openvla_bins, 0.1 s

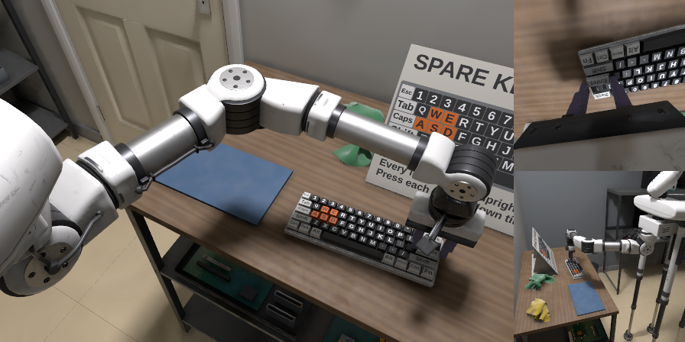R 319 138 792, 8 61 79, -90 -30 32, 39. Base. Camera 1571, -5 -66 -75

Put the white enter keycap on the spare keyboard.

128 129 130 128 128 128 84 128 128 128
